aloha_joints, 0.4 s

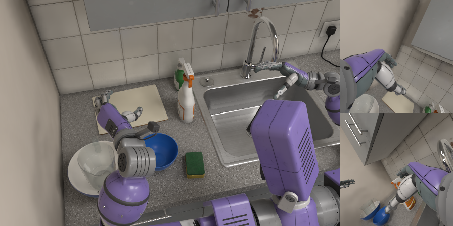R joints 94 47 -20 111 -73 49 -132, 492 -74 295, -17 96 -24, 89 25 38, 96, tips 15 -12 123, 21 106 124, 4 106 125, -13 107 122. L joints 59 92 49 113 -102 86 -95, 389 417 426, 83 -38 -42, -52 -79 -32, 77, tips 15 0 124, 21 -92 126, 4 -93 125, -12 -93 122. Torso joints 305. Camera -269 437 1131, 64 -14 -76, -23 -97 0
[1.026, 1.598, 0.857, 1.964, -1.775, 1.502, -1.651, 0.80, 0.015, 0.000, 0.124, 0.021, -0.092, 0.126, 0.004, -0.093, 0.125, -0.012, -0.093, 0.122, 1.637, 0.816, -0.357, 1.945, -1.273, 0.861, -2.304, 1.00, 0.015, -0.012, 0.123, 0.021, 0.106, 0.124, 0.004, 0.106, 0.125, -0.013, 0.107, 0.122, 0.305]

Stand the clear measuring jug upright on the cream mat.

[1.020, 1.560, 0.835, 2.004, -1.808, 1.694, -1.860, 0.44, 0.015, -0.019, 0.124, 0.021, -0.074, 0.126, 0.004, -0.074, 0.125, -0.012, -0.074, 0.122, 1.637, 0.816, -0.357, 1.945, -1.273, 0.861, -2.304, 1.00, 0.015, -0.012, 0.123, 0.021, 0.106, 0.124, 0.004, 0.106, 0.125, -0.013, 0.107, 0.122, 0.305]
